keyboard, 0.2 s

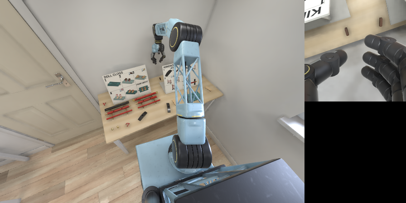R 56 623 959, 3 100 2, -100 3 -1, 25, tips 0 -26 176, 30 23 178, 0 23 178, -30 23 178. Base. Camera 907, 0 81 59, 100 0 0

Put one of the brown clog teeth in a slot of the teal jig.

> f28 w3 i1 q2 l1
